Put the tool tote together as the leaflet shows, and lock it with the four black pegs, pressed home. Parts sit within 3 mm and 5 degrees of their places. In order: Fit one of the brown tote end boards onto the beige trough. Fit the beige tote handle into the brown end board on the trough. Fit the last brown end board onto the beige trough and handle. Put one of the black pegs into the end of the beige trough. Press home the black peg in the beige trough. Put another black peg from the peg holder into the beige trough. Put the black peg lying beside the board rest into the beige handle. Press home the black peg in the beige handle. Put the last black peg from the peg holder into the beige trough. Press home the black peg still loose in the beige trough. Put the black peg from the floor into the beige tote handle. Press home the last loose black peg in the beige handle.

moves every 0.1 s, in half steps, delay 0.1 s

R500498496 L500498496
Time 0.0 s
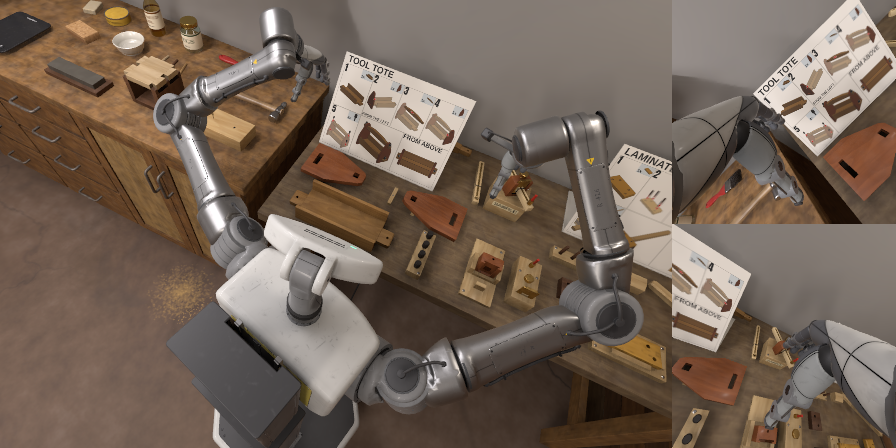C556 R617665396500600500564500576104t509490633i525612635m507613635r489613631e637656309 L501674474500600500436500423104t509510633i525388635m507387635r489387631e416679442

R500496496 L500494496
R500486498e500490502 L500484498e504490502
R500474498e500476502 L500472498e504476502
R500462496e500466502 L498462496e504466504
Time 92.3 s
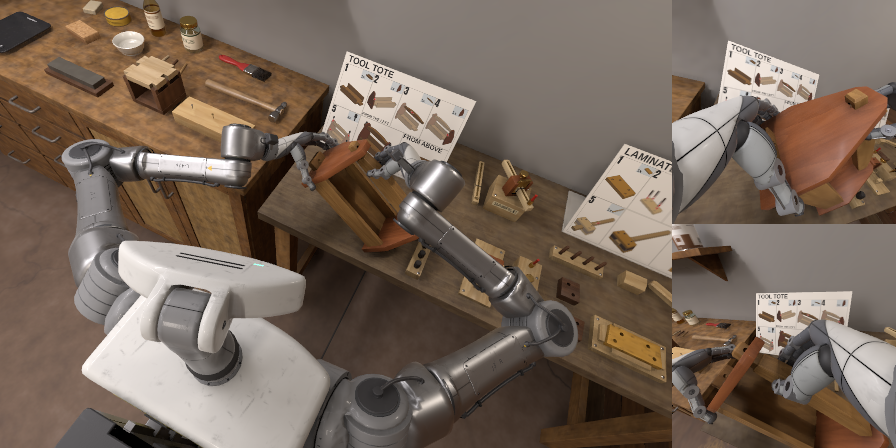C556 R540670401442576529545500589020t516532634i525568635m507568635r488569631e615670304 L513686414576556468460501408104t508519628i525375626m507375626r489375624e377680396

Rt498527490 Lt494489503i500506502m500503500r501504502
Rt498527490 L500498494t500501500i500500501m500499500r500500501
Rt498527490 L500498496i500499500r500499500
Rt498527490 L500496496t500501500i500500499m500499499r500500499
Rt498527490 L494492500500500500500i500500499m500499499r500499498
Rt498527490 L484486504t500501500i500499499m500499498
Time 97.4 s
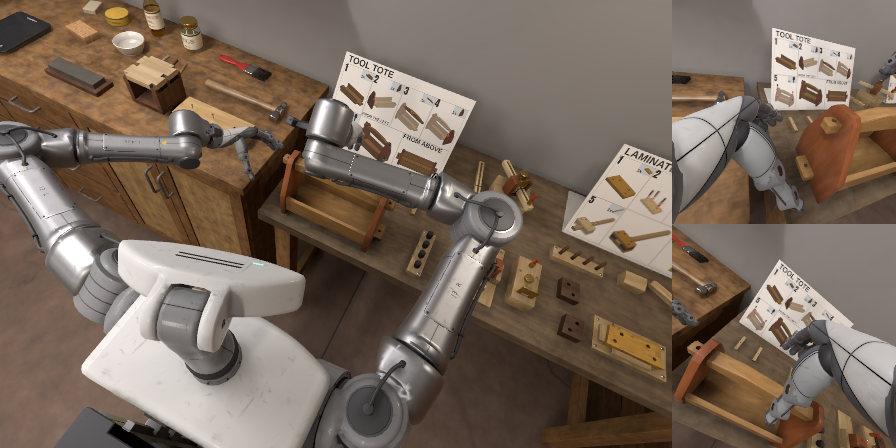C556 R518675412500600500545500589099t509493634i525609635m507608636r489609632e582639342 L471707435564570468456500410104t508516630i525381631m507381632r489381628e353655381

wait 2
Lm500502500
Lt500498500i497502501m499516500r500509502
Lt500496502i494504502m498548489r499543497
Lt500495503i493506503m499562465r499566474
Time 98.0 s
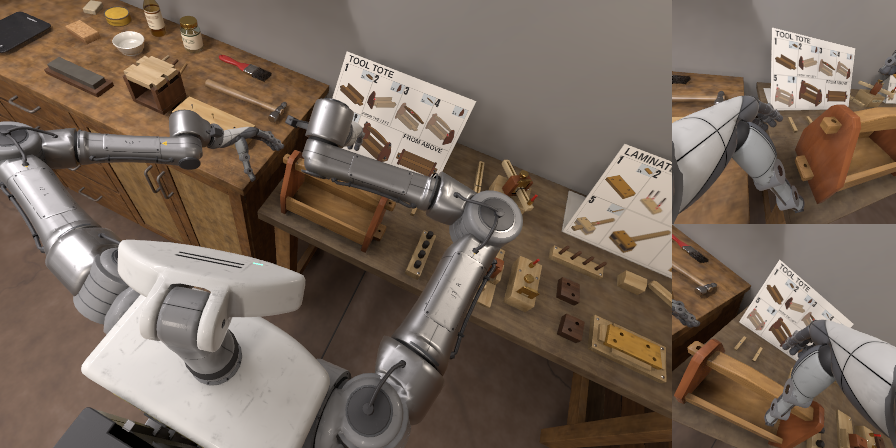C556 R518675412500600500545500589099t509493634i525609635m507608636r489609632e582639342 L472707435564570468456500410104t508516630i524382631m506387632r489383629e353656381

Lt501494503i495505502m501548452r500558448
Lt501497501m501521464r504529453
hold
Lm501501495
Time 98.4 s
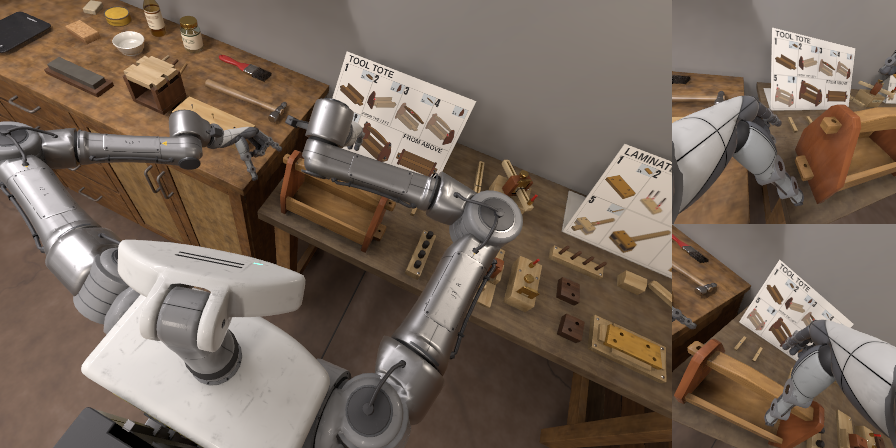C556 R518675412500600500545500589099t509493634i525609635m507608636r489609632e582639342 L472707435564570468456500410074t509510633i517388634m506452586r489456582e353656381

Lr500500495
hold
hold
hold
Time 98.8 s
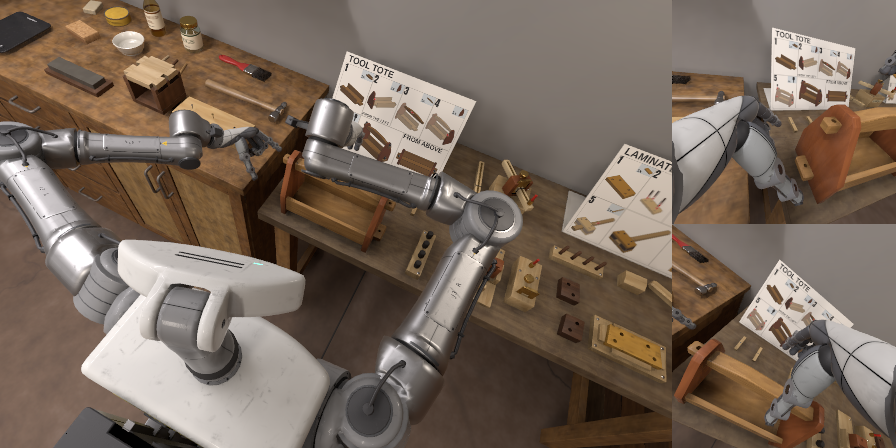C556 R518675412500600500545500589099t509493634i525609635m507608636r489609632e582639342 L472707435564570468456500410074t509510633i516388634m507453581r490457573e353656381

hold
Ri499500500m499495499r500499500
Rt500499500i496502500m498474494r499482499
Rt500498499i494503499m499449474r499451485
Rt499497499i493502499m501450458r500441459
Rm501471455r501460445
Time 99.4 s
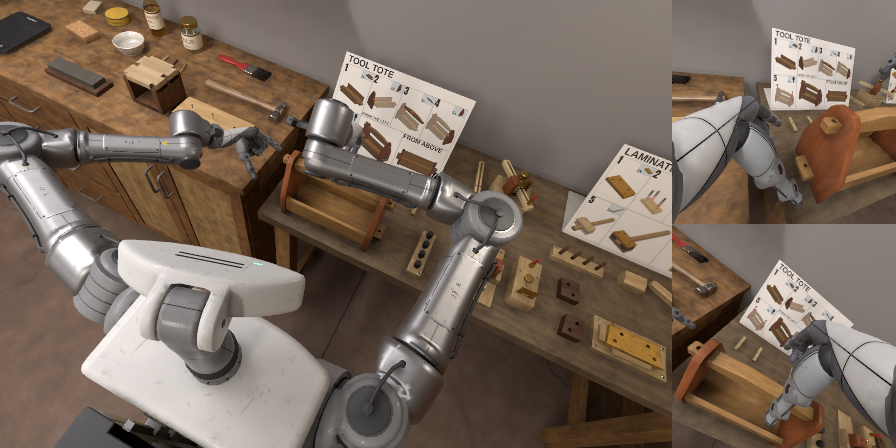C556 R518675412500600500545500589091t509492634i522611635m505588632r488595631e582639342 L472707435564570468456500410074t509510633i516388634m507453581r489457571e353656381

Rm501491472r502486459
Rm500499489
Rm500499497r500500495
hold
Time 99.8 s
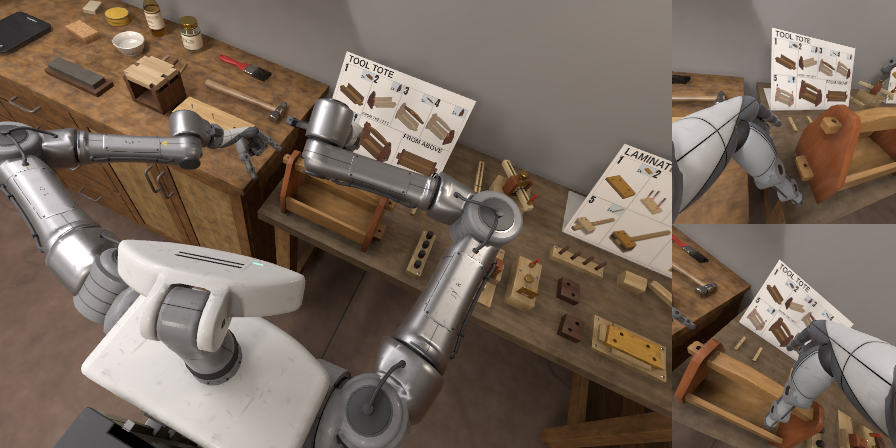C556 R518675412500600500545500589073t509490633i516612634m506548581r489543573e582639342 L472707435564570468456500410074t509510633i516388634m507453581r489457571e353656381

hold
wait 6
R520498486504500506500t501505501i500494501 L506500494t501494501i500507501
R542498475506500512500t501508501i500490501 L512500492t502490501i500510501
R567498463508498518500t502510500i500489500 L518500490t502488501i500511501
